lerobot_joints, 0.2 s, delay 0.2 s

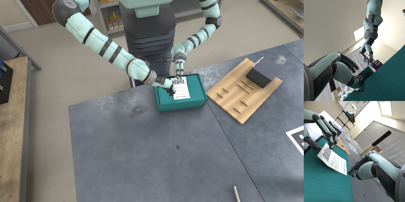R joints 95 45 -108 86 36 2 60, 581 -16 873, 17 29 -94, 48 81 34, 0, tips 12 42 103, 18 39 104, 4 42 106. L joints 27 31 -59 103 -67 -62 128, 502 50 863, 90 -26 -36, -35 9 -93, 18, tips 13 -22 105, 17 -53 105, 3 -53 105. Torso joints 227. Base. Camera 928 -170 1483, -47 9 -88, 22 97 -2
{"right_j1.pos": 94.6, "right_j2.pos": 44.5, "right_j3.pos": -107.7, "right_j4.pos": 85.9, "right_j5.pos": 35.8, "right_j6.pos": 2.2, "right_j7.pos": 60.2, "right_grip.pos": 0, "right_thumb_x.pos": 11.5, "right_thumb_y.pos": 42.1, "right_thumb_z.pos": 102.6, "right_index_x.pos": 18.2, "right_index_y.pos": 38.7, "right_index_z.pos": 104.3, "right_middle_x.pos": 3.8, "right_middle_y.pos": 42.4, "right_middle_z.pos": 105.6, "left_j1.pos": 26.9, "left_j2.pos": 31.2, "left_j3.pos": -59.2, "left_j4.pos": 102.6, "left_j5.pos": -67.4, "left_j6.pos": -61.9, "left_j7.pos": 127.6, "left_grip.pos": 22, "left_thumb_x.pos": 12.6, "left_thumb_y.pos": -22.5, "left_thumb_z.pos": 104.5, "left_index_x.pos": 17.4, "left_index_y.pos": -52.9, "left_index_z.pos": 105.0, "left_middle_x.pos": 3.0, "left_middle_y.pos": -52.9, "left_middle_z.pos": 105.0, "t1.pos": 227.0, "forward.pos": 0.0, "left.pos": 0.0, "turn_left.pos": 0.0}

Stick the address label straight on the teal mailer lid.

{"right_j1.pos": 94.6, "right_j2.pos": 44.5, "right_j3.pos": -107.7, "right_j4.pos": 85.9, "right_j5.pos": 35.8, "right_j6.pos": 2.2, "right_j7.pos": 60.2, "right_grip.pos": 0, "right_thumb_x.pos": 13.4, "right_thumb_y.pos": 45.0, "right_thumb_z.pos": 101.1, "right_index_x.pos": 17.2, "right_index_y.pos": 36.5, "right_index_z.pos": 102.9, "right_middle_x.pos": 3.8, "right_middle_y.pos": 38.7, "right_middle_z.pos": 103.6, "left_j1.pos": 26.9, "left_j2.pos": 31.2, "left_j3.pos": -59.2, "left_j4.pos": 102.6, "left_j5.pos": -67.4, "left_j6.pos": -61.8, "left_j7.pos": 127.6, "left_grip.pos": 20, "left_thumb_x.pos": 12.7, "left_thumb_y.pos": -24.5, "left_thumb_z.pos": 104.9, "left_index_x.pos": 17.3, "left_index_y.pos": -53.0, "left_index_z.pos": 104.9, "left_middle_x.pos": 3.0, "left_middle_y.pos": -52.6, "left_middle_z.pos": 104.9, "t1.pos": 227.0, "forward.pos": 0.0, "left.pos": 0.1, "turn_left.pos": 0.0}
